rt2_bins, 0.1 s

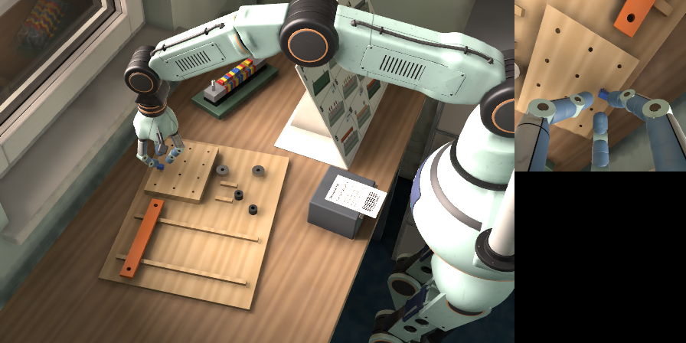R 659 145 74, -1 0 -100, 99 17 -1, 20, tips 0 -18 146, 16 9 146, -16 9 147. Base. Camera 85 963 1149, 25 -61 -75, -92 -40 1

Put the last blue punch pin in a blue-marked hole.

0 128 128 128 128 128 128 219 128 128 128 128 128 128 128 128 128 128 128 128
